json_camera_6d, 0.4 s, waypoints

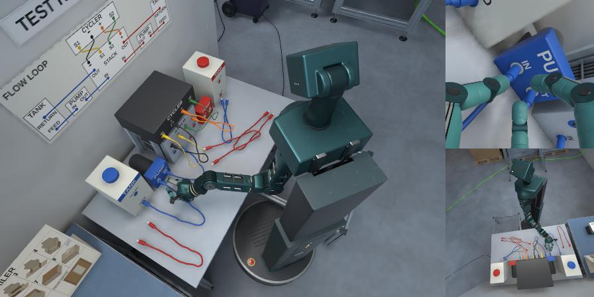R -247 168 1257, -78 -14 61, 21 -98 4, 27, tips 0 -22 152, 19 11 152, -19 11 152. Base. Camera 2055, -6 -50 -86
{"arm": {"position": [-0.247, 0.168, 1.257], "rotation": [-0.593, -0.158, -0.790, 0.208, -0.977, 0.038], "gripper": 0.027, "thumb": [0.000, -0.022, 0.152], "index": [0.019, 0.011, 0.152], "middle": [-0.019, 0.011, 0.152]}, "base": [0.000, 0.000, 0.000]}

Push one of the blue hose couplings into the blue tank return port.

{"arm": {"position": [-0.229, 0.163, 1.227], "rotation": [-0.628, -0.267, -0.731, 0.176, -0.964, 0.201], "gripper": 0.022, "thumb": [0.000, -0.019, 0.152], "index": [0.017, 0.010, 0.152], "middle": [-0.016, 0.009, 0.152]}, "base": [0.000, 0.000, 0.000]}
